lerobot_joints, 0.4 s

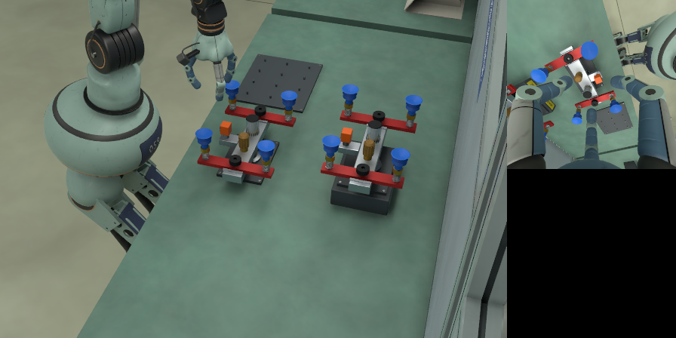R joints 30 -9 108 5 72 -156, 305 -161 265, 0 0 -100, -57 82 0, 66, tips 0 -41 147, 35 20 147, -36 21 147. Torso joints 230. Base. Camera 808 -1449 1230, -23 71 -66, 96 30 -1
{"j1.pos": 29.7, "j2.pos": -8.9, "j3.pos": 108.4, "j4.pos": 5.3, "j5.pos": 72.2, "j6.pos": -155.7, "grip.pos": 46, "thumb_x.pos": 0.0, "thumb_y.pos": -40.8, "thumb_z.pos": 147.0, "index_x.pos": 35.5, "index_y.pos": 20.4, "index_z.pos": 146.7, "middle_x.pos": -35.7, "middle_y.pos": 20.7, "middle_z.pos": 146.6, "t1.pos": 230.0, "forward.pos": 0.0, "left.pos": 0.0, "turn_left.pos": 0.0}

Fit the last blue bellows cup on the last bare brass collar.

{"done": true}
